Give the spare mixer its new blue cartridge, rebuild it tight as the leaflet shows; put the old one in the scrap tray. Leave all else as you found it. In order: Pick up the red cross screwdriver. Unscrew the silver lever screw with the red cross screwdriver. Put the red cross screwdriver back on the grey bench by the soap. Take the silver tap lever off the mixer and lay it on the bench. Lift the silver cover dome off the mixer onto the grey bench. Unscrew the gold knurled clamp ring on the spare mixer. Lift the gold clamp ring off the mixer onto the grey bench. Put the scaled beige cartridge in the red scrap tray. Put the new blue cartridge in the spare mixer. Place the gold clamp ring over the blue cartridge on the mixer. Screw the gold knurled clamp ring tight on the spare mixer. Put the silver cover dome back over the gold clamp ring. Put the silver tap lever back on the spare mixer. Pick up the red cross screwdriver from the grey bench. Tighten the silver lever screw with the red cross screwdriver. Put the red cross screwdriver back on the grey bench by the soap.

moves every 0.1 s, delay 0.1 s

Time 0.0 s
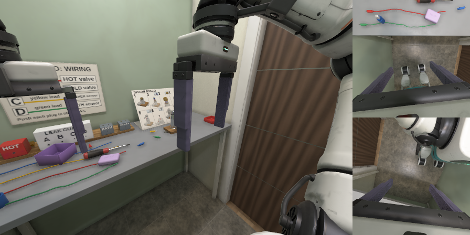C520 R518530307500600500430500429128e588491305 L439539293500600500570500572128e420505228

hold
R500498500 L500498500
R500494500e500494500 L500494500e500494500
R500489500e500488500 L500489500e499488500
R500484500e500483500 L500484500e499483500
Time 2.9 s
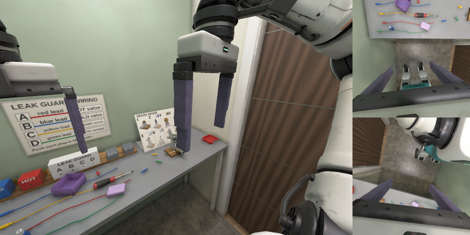C520 R518530307500600500430500429128e588491305 L439539293500600500570500572128e420505228

L483493509505494501500
L452483522513485504500
L423473527520478507500
L416469520520477508500
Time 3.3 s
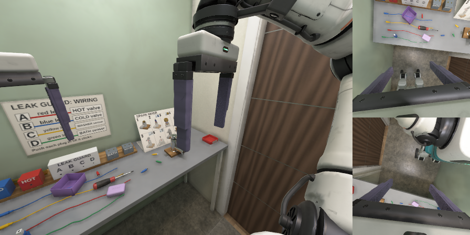C520 R518530307500600500430500429128e588491305 L424534299495599513558492581128e419504226

L438476509514483506500
L472489503
L493497501502498502500
hold
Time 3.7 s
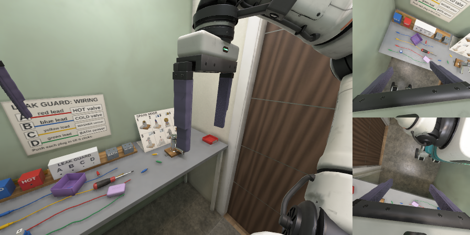C520 R518530307500600500430500429128e588491305 L403526302485595527541481589128e415503221

hold
hold
B503500494
B508500483
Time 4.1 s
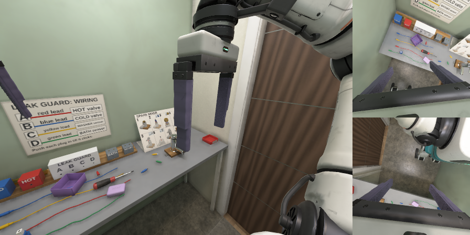C520 R518530307500600500430500429128e588491305 L403526302484595527541481589128e415503221

B513500470
L500501503 B518499459
R501500501 B522499450
B526499441
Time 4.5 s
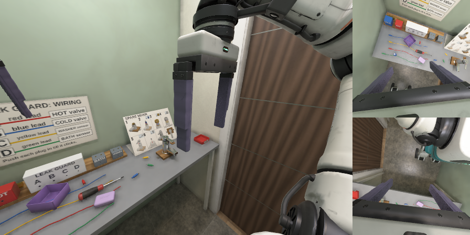C520 R518530307500600500430500429128e587491305 L403526303484595528541481589128e416503218

L501500501 B529498434
R500500500 L501500501500501500500 B531498429
B532498426
B533498425
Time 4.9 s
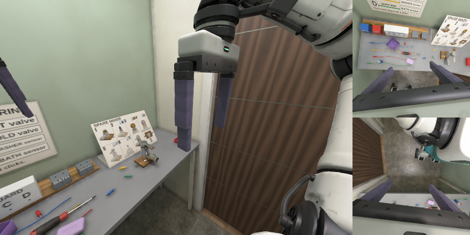C520 R519530307500600500430500429128e588491305 L403526303484595527542481589128e416503221

B532497426
B531497429
B529498433
B526499440
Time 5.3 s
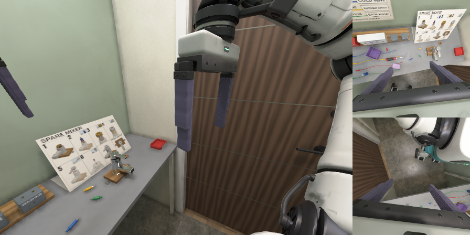C520 R519530307500600500430500429128e587491305 L403526303484595527542481589128e417503217

B522499449
B518499458
L500499499 B514500469
B508500481
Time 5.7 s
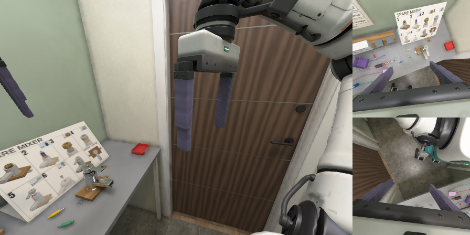C520 R519530307500600500430500429128e587491305 L403526303484595527542482589128e416503219

R499500499 L499500498 B503500493
B504500506
L500499499500499500500 B509500519
R498500501 B516500532
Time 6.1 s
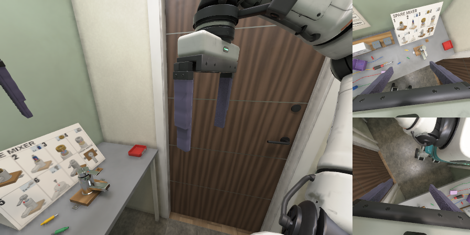C519 R519530307500600500430500429128e588492304 L403526303484595528542481589128e415503222

R497500501 L497502501 B523501544
B528502554
R498500500 L498501499 B532502562
R498500500 B535502568
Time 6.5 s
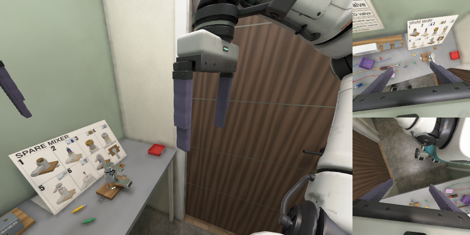C520 R518530307500600500430500429128e591491302 L403526302484595527541482589128e417503222

L499500499 B537502572
B537502573
B536503572
B534503568
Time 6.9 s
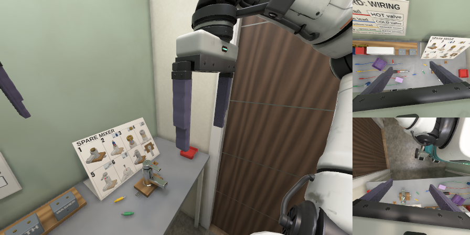C520 R518530307500600500430500429128e591491301 L403526302484595527541481589128e417503222

B531502562
L501500500 B527501553
B522501543
L502499500 B515501531
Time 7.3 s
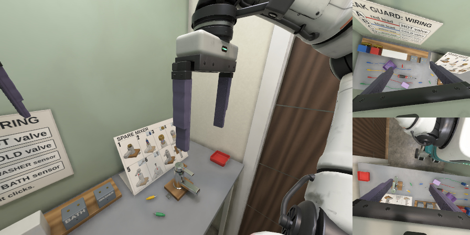C520 R518530307500600499430500429128e588491304 L403526302484595527541481589128e415503220

R502500499 B509500518
L502499500
L503499501
hold
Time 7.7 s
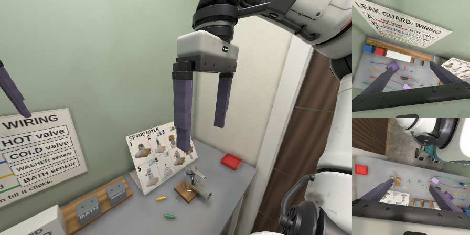C520 R518530307500600500430500429128e587491305 L403526303484595527541481589128e415503221

hold
hold
hold
hold
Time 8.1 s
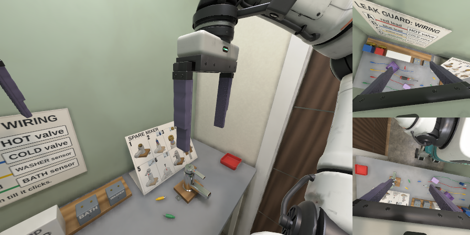C520 R518530307500600500430500429128e588491305 L403526302484595527541481589128e416503221

L500500500
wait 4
R501500501
R502499502501501501500
R503498503502502502500
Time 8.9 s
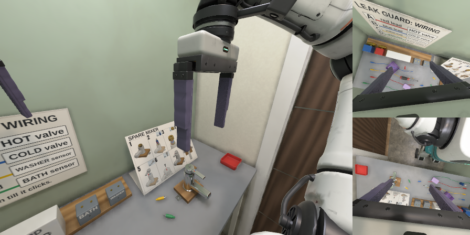C520 R519530307500600500430500429128e588492305 L403526303484595527541481589128e416503221

R504498503502502502500e507502495
R505498504502502502500e508502494
R506498505502502503500e510504495
R507498505502502504500e511505495
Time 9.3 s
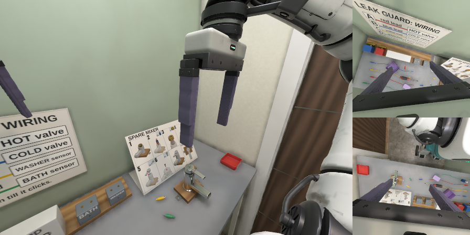C520 R521529309496600503428499431128e591492303 L403526303484595527541481589128e416503221

R507497506503502504500e511506495
R508496507503503504500e512507494
R509496507503504504500e513508494
R510497507504504505500e514510494
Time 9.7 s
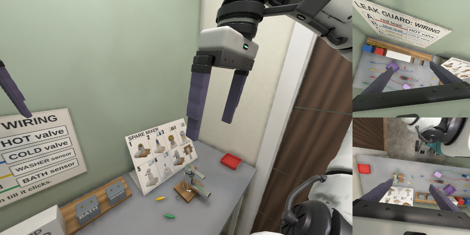C520 R524528312489599508424497435128e598496300 L403526303484595527541481589128e416503221

R510497508504503506500e515511493
R511497509504503506500e515512493
R511497508504504506500e515514494
R511498508504504506500e515515494
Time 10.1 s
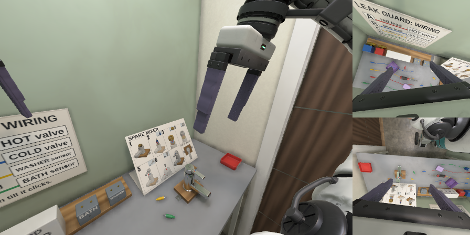C520 R529527315481597514422494438128e603501298 L403526303484595527541481589128e416503221

R511498509504503507500e515516494
R511498509504503507500e515518495
R511498509504503507500e514520497
R510499509505503507500e513521497
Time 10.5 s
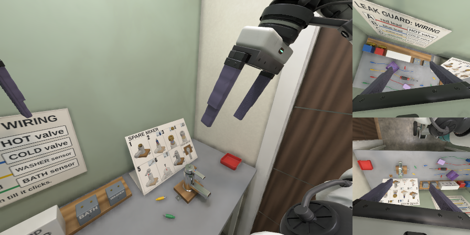C520 R533526319471594521420488441128e610509296 L403526303484595527541481589128e415503221

R509499509505502508500e512522498
R508499509505502508500e511523500
R507500509504502508500e509523501
R506500508504501508500e507524502
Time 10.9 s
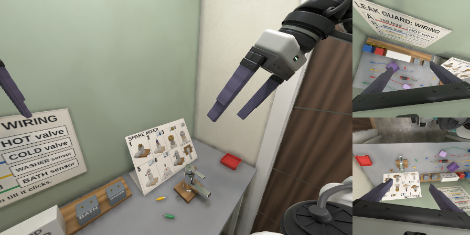C520 R537526323460587528420482443128e615519296 L403526303484595527541481589128e415503221

R504499509505500507500e506524504
R502498508506500507500e504523506
R500498508506499508500e502523507
R499497508506499507500e501522508
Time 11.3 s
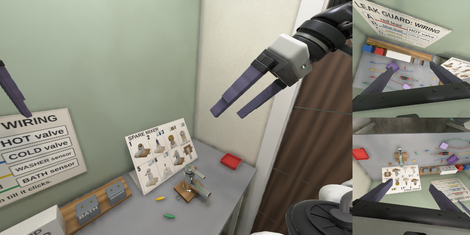C520 R538525327448578535423476441128e618533299 L403526303484595527541481589128e416503221

R497496507506499507500e498519510
R495495506507498507500e496520513
R494494506508498506500e494518515
R493492505508498506500e493515515
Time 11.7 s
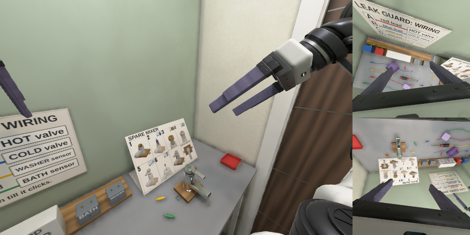C520 R537523330440568541427474436128e617540303 L403526303484595527541481589128e416503221

R491490503509497506500e492512515
R490488502509497505500e491509516
R489486501510497505500e490507516 Le500500500
R489484500511497505500e490505515
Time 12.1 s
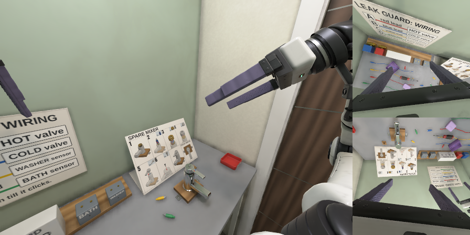C520 R532517331431555547433478429128e612546311 L403526303484595527541482589128e416503221

R489483499511497504500e489501515 Le501501501
R488483498511498503500e487497516 Le499500500
R486482498512499502500e487492515
R483483497512500500500e485486516
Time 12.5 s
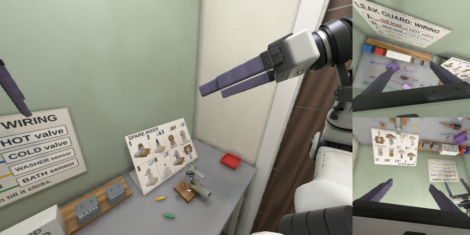C520 R527510331427544553436486424128e608546316 L403526303484595527541481589128e416503221

R477486497510501497500e479476519
R467494495504503496500e475465518
R457507493494506496500e474460514
R456520491484508498500e473462510
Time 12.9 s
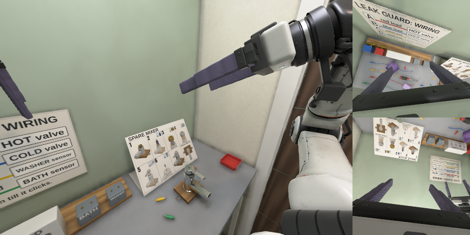C520 R515507329431542559433496426128e599536324 L403527303484595527541481589128e415503221

R460529490478509499500e474469509
R465535489476510500500e477477507
R471538488475511500500e480483506
R475538487474513500500e480486506
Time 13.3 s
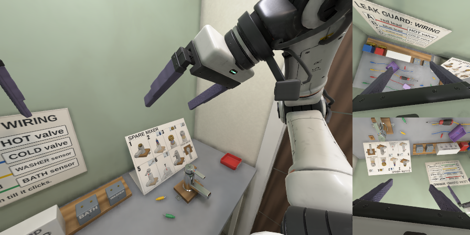C520 R498520324441562552422475442128e587520328 L403526303484595527541481589128e416503221

R479538486475514500500e481489505
R483538484476515499500e482491505
R487537484477516498500e482492504
R489536485479517497500e482493504
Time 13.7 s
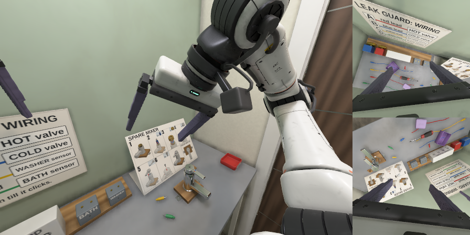C520 R489537317453580537412460474128e578515331 L403526303484595527541481589128e415503221

R492534485481518496500e482494504
R494531485482518496500e483495503
R496529485484518496500e485497503
R498528485485518495500e485497503
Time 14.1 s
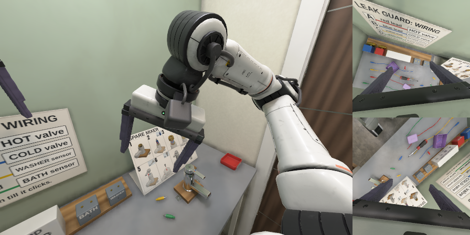C520 R486551311467591524407464511128e570512332 L403526303484595527541481589128e415503221

R499526486487517494500e485497502
R500524487489517494500e486498502
R501522488490516495500e487499502
R502519489491515495500e489499502
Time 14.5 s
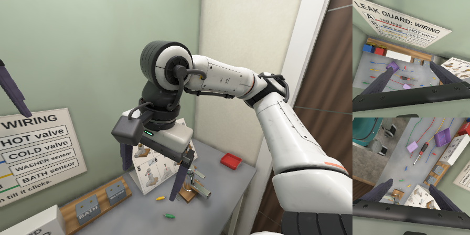C520 R485564304482598512413479545128e562510333 L403526303484595527541482589128e416503221

R503518490493515495500e489499501
R502516490494514495500e489499501
R502514491494512495500e491499501
R503512493495510495500
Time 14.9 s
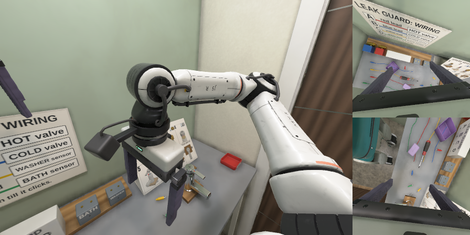C520 R486571300491599506423489562128e558510334 L403526303484595527541481589128e416503221

R503510494497509496500
R502509495498508497500
R502507495498506497500
R502505496498505498500
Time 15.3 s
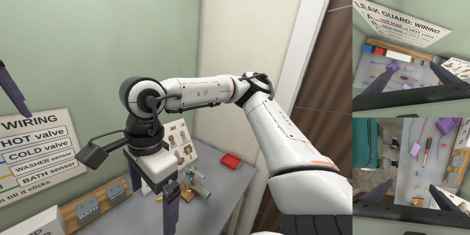C520 R487575298498600502432497573128e554510334 L403526303484595527541481589128e415503221

R501503498499503499500
R500502499499501499500
R500501499
hold
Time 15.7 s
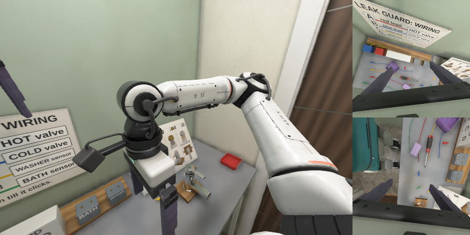C520 R488576297500600500434500576128e553510334 L403526303484595527541481589128e415503221

hold
hold
R496503499501500500460
R490508496501500499460
R482513493501500498460
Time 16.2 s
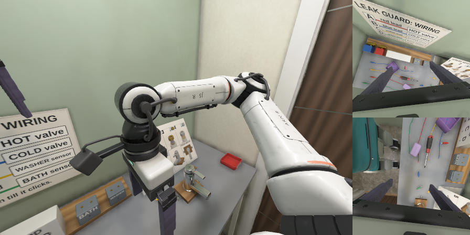C520 R486577296500600501434500575128e552510334 L403526303484595527541482589128e415503221

R475517492502500498500
R469523489503500497460
R464526488504499497468e447498488
R461527488504499497500e447501484
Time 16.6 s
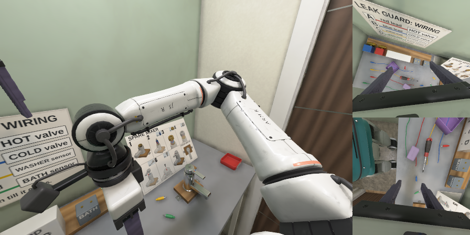C520 R475586292505600504434500575059e535509332 L403526303484595527541482589128e415503221

R461527488503499497500e448506482
R462527488503499497500
R463528488503499498500
R462529486503500498500
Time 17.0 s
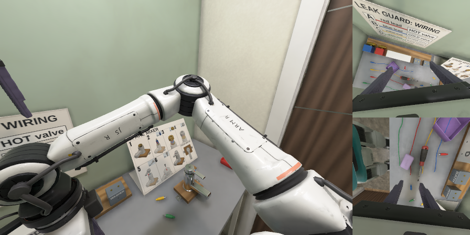C520 R458599286511599509433501574056e511511324 L403526303484595527541482589128e416503221

R461529485504500497500
R461528486504499497500
R462527488504499498500
R466524490503499498500
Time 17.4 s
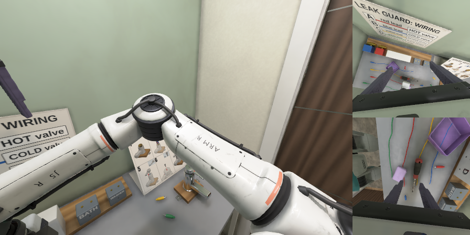C520 R441611280517597515433500574056e491521311 L403526303484595527541482589128e416503221

R472519491502499498500
R480514494502499500500
R488509496502500500500
R494504499
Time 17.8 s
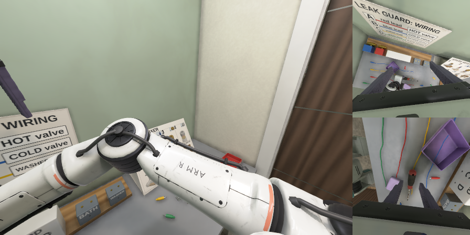C520 R430619276520596519432500573056e480531298 L403526303484595527541482589128e416503221

R498501500
hold
hold
R501504501
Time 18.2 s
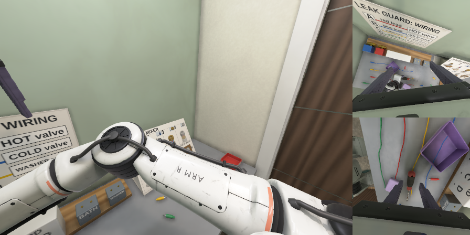C520 R429620276520596519432500574056e479532296 L403526303484595527541481589128e415503221

R502509501
R503516502
R504522503
R504525504
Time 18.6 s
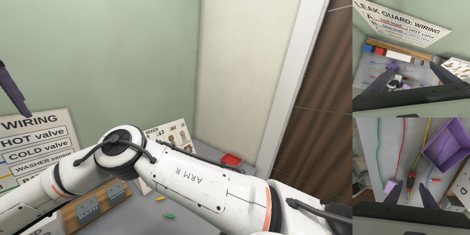C520 R430627277520596519432500574056e479536297 L403526303484595527541481589128e415503221

R504524504
R504519503e501514505
R504514502500501500500e502513506
R503509501e502509505
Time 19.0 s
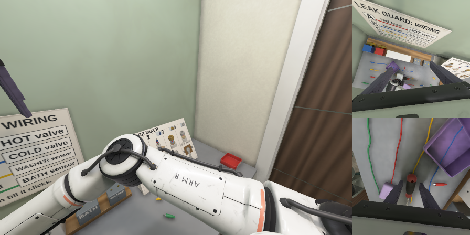C520 R432634278520596519432500574056e479540299 L403526303484595527541481589128e416503221

R501505501e501504502
hold
R500501500
hold
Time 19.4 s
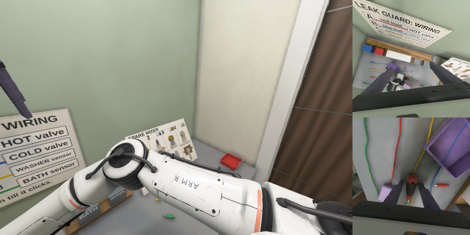C520 R433637278520596519433500574056e479543300 L403526303484595527541481589128e415503221

hold
R500500500500500500460
R500500500500500500460
R500500500500500500460
R500500500500500500460
R500500500500500501467
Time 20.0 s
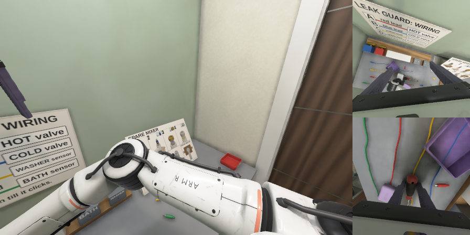C520 R433637278520596519433500574033e479543300 L403526303484595527541481589128e415503221

hold
hold
hold
R501498500
R501494500
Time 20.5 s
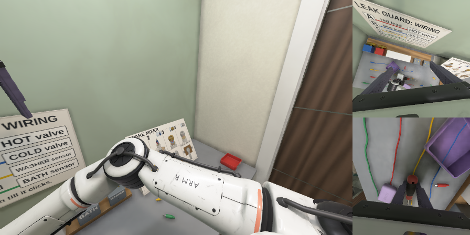C520 R433637278519596519433499574033e480543300 L403526303484595527541481589128e415503221

R500487500
R500479501
R502471504
R506465508499500500500
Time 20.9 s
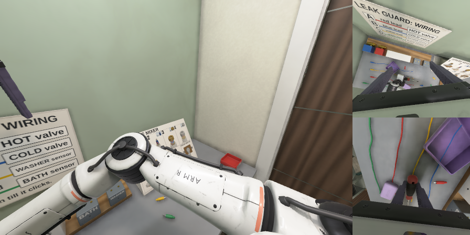C520 R433630279519596519433499574033e481537302 L403526303484595527541481589128e415503221

R511461513498500501500
R516458520498500502500
R519459524497500502500
R521461527496500503500
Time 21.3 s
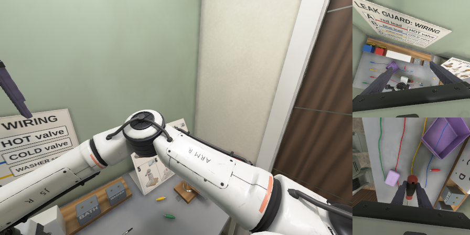C520 R438612286516597516433499574033e492525314 L403526303484595527541481589128e415503221

R522468530495500505500
R524477532493500507500
R526485534490500509500e560497537
R527491536488500511500e569505536
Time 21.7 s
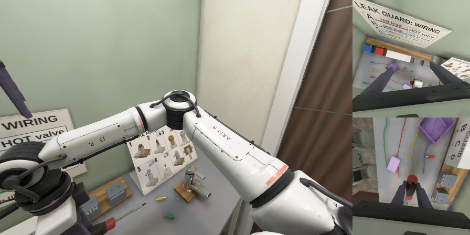C520 R448600299505600506433499574033e515520330 L403526303484595527541481589128e415503221

R529494537488500513500e574514531
R529495538488500513500e575520523
R529495538487500513500e573524514
R529494539487500513500
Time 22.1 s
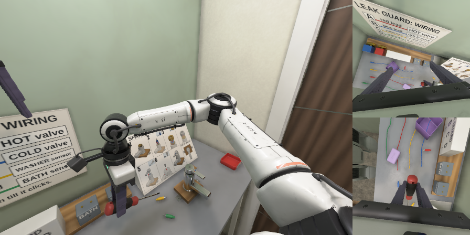C520 R459597314487599490432499574033e540525340 L403526303484595527541481589128e415503221

R528496537489500512500
R525502534490500510500
R519509527492500508500
R514517519495500505500
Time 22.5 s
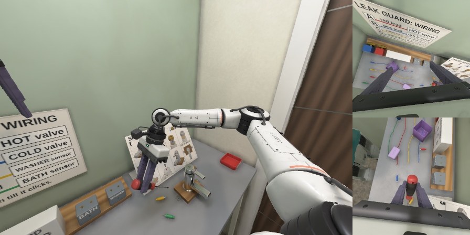C520 R471595330469591472432500574033e567536341 L403526303484595527541481589128e415503221

R511521512498500502500
R508522509
R507519507
R506513507
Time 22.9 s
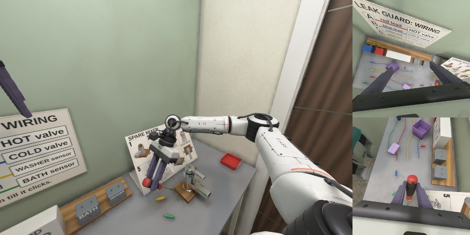C520 R477604337465588467432500574033e573541339 L403526303484595527541481589128e415503221

R505507506
R504503504
hold
R501500500
